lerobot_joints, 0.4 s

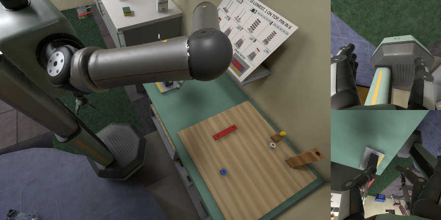R joints 122 51 -128 106 -66 27 -54, 481 -275 1119, -8 23 -97, -95 -30 1, 41, tips 0 -30 145, 23 103 129, 0 28 146, -23 103 129. L joints 0 27 -107 28 -1 7 -89, -22 363 471, -17 -12 -98, 96 -25 -13, 126, tips 0 76 145, 23 -74 147, 0 -74 147, -23 -74 147. Torso joints 857. Base. Camera 37 -636 1701, 34 38 -86, 76 -65 2
{"right_j1.pos": 121.9, "right_j2.pos": 51.3, "right_j3.pos": -127.6, "right_j4.pos": 106.1, "right_j5.pos": -66.1, "right_j6.pos": 27.3, "right_j7.pos": -54.1, "right_grip.pos": 33, "right_thumb_x.pos": 0.0, "right_thumb_y.pos": -30.3, "right_thumb_z.pos": 144.7, "right_index_x.pos": 23.0, "right_index_y.pos": 102.7, "right_index_z.pos": 128.8, "right_middle_x.pos": 0.0, "right_middle_y.pos": 28.5, "right_middle_z.pos": 146.4, "right_ring_x.pos": -23.0, "right_ring_y.pos": 102.6, "right_ring_z.pos": 129.1, "left_j1.pos": 0.5, "left_j2.pos": 26.9, "left_j3.pos": -106.8, "left_j4.pos": 28.3, "left_j5.pos": -1.1, "left_j6.pos": 7.5, "left_j7.pos": -89.5, "left_grip.pos": 100, "left_thumb_x.pos": 0.0, "left_thumb_y.pos": 75.7, "left_thumb_z.pos": 144.9, "left_index_x.pos": 23.0, "left_index_y.pos": -74.1, "left_index_z.pos": 146.5, "left_middle_x.pos": 0.0, "left_middle_y.pos": -74.1, "left_middle_z.pos": 146.5, "left_ring_x.pos": -23.0, "left_ring_y.pos": -74.1, "left_ring_z.pos": 146.5, "t1.pos": 856.9, "forward.pos": 0.0, "left.pos": 0.0, "turn_left.pos": 0.0}

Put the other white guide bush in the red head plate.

{"right_j1.pos": 113.8, "right_j2.pos": 58.0, "right_j3.pos": -127.6, "right_j4.pos": 100.5, "right_j5.pos": -68.6, "right_j6.pos": 17.4, "right_j7.pos": -67.0, "right_grip.pos": 33, "right_thumb_x.pos": 0.0, "right_thumb_y.pos": -30.7, "right_thumb_z.pos": 144.7, "right_index_x.pos": 23.0, "right_index_y.pos": 103.0, "right_index_z.pos": 128.4, "right_middle_x.pos": 0.0, "right_middle_y.pos": 28.8, "right_middle_z.pos": 146.1, "right_ring_x.pos": -23.0, "right_ring_y.pos": 103.0, "right_ring_z.pos": 128.5, "left_j1.pos": 0.5, "left_j2.pos": 27.0, "left_j3.pos": -106.8, "left_j4.pos": 28.4, "left_j5.pos": -1.0, "left_j6.pos": 7.4, "left_j7.pos": -89.5, "left_grip.pos": 100, "left_thumb_x.pos": 0.0, "left_thumb_y.pos": 75.8, "left_thumb_z.pos": 144.9, "left_index_x.pos": 23.0, "left_index_y.pos": -74.1, "left_index_z.pos": 146.5, "left_middle_x.pos": 0.0, "left_middle_y.pos": -74.1, "left_middle_z.pos": 146.5, "left_ring_x.pos": -23.0, "left_ring_y.pos": -74.1, "left_ring_z.pos": 146.5, "t1.pos": 856.8, "forward.pos": 0.0, "left.pos": 0.0, "turn_left.pos": 0.0}
